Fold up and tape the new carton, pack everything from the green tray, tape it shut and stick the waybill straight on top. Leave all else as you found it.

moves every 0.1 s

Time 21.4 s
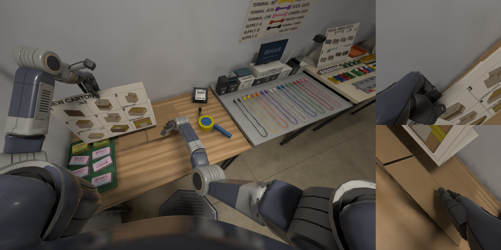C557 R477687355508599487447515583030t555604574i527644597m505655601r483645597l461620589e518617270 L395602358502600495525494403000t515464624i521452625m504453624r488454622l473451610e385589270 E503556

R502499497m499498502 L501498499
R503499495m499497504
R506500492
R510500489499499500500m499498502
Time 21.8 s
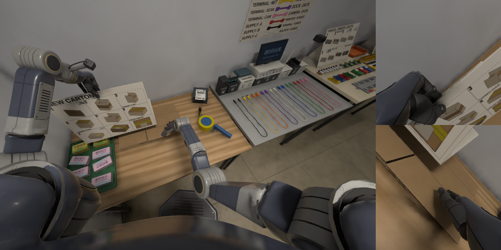C557 R479687353508599487447515583030t555604574i527644597m504655601r483645597l460621588e519618268 L395602358502600495525494403000t515464624i521452625m504453624r488454622l473451610e385589270 E503556

R514500485m500496504
R517500482m500496504
R519500479m500498501
R520501477m500498501
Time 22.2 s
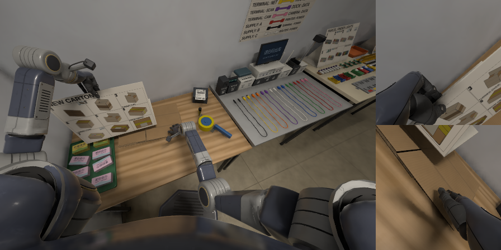C557 R486687345508599488446515583030t555604574i527644597m504653602r483645597l460621588e523624260 L395602358502600495525494403000t515464624i521452625m504453624r488454622l473451610e385589270 E503556

R521500476
R522499476499499500500m500497503
R522499476
R521499476
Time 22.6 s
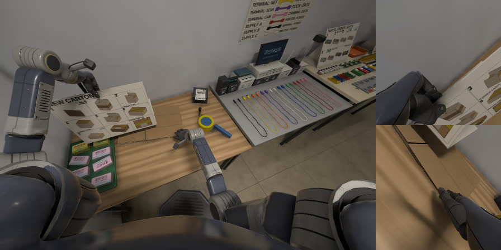C557 R495687335508599487445515582029t555604574i527644597m504651603r483645597l460621588e533630250 L395602359502600495525494403000t515464624i521452625m504453624r488454622l473451610e385589271 E503556

R520500477 Lt503463480m502512492
R518501479m499499502
R516501481499499499500
R515500484
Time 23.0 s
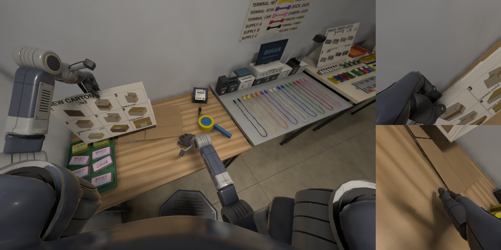C557 R503687327509599487445516582028t555604574i527644597m504651604r483645597l460621588e543633243 L394602359502600495525494403000t515464624i521452625m504454624r488454622l473451610e385589271 E503556

R511500488m500501500
R508500491m501503497
R505499495
Rm501502497l500499500
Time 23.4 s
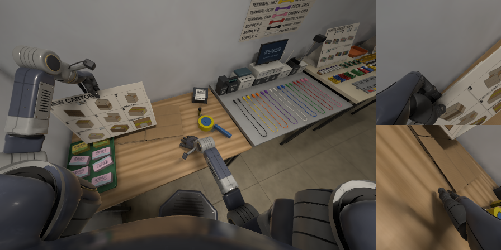C557 R505687324509599487445516582029t555604574i527644597m504651605r483645597l460621588e548633240 L394602359502600495525494403000t515464624i521452625m504454624r488454622l473451610e385589271 E503556

R500496499m500503497
R500489499
R500487498m500502498l499504495
Rm500501498
